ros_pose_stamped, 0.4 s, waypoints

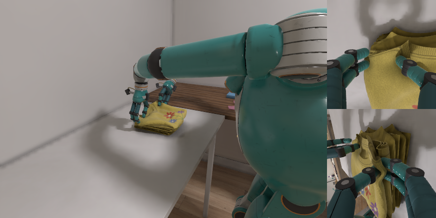R 563 -181 857, 4 77 -64, 6 -64 -76, 0, tips 0 -8 146, 12 5 148, -12 6 147. L 578 -10 843, 10 0 -99, 0 -100 0, 43, tips 0 32 146, 12 -28 147, -12 -28 147. Base. Camera 67 694 1229, 44 -82 -37, -88 -48 -1
right_pose: {position: {x: 0.5630, y: -0.1807, z: 0.8570}, orientation: {x: -0.906, y: -0.018, z: -0.028, w: 0.422}}
right_gripper: {position: 0.0000}
right_thumb: {thumb_x: 0.0000, thumb_y: -0.0076, thumb_z: 0.1463}
right_index: {index_x: 0.0115, index_y: 0.0047, index_z: 0.1477}
right_middle: {middle_x: -0.0115, middle_y: 0.0058, middle_z: 0.1471}
left_pose: {position: {x: 0.5784, y: -0.0102, z: 0.8428}, orientation: {x: 0.999, y: 0.002, z: 0.051, w: 0.002}}
left_gripper: {position: 0.0428}
left_thumb: {thumb_x: 0.0000, thumb_y: 0.0321, thumb_z: 0.1456}
left_index: {index_x: 0.0115, index_y: -0.0278, index_z: 0.1468}
left_middle: {middle_x: -0.0115, middle_y: -0.0279, middle_z: 0.1471}
base: {forward: 0.0000, left: 0.0000, turn_left: 0.000}

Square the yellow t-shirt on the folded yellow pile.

right_pose: {position: {x: 0.5643, y: -0.1824, z: 0.8504}, orientation: {x: -0.906, y: -0.015, z: -0.022, w: 0.422}}
right_thumb: {thumb_x: 0.0000, thumb_y: -0.0016, thumb_z: 0.1413}
right_index: {index_x: 0.0115, index_y: 0.0017, index_z: 0.1437}
right_middle: {middle_x: -0.0115, middle_y: 0.0028, middle_z: 0.1441}
left_pose: {position: {x: 0.5785, y: -0.0113, z: 0.8426}, orientation: {x: 0.999, y: 0.003, z: 0.051, w: 0.002}}
left_gripper: {position: 0.0453}
left_thumb: {thumb_x: 0.0000, thumb_y: 0.0323, thumb_z: 0.1456}
left_index: {index_x: 0.0115, index_y: -0.0293, index_z: 0.1468}
left_middle: {middle_x: -0.0115, middle_y: -0.0294, middle_z: 0.1471}
base: {forward: 0.0000, left: 0.0001, turn_left: 0.000}
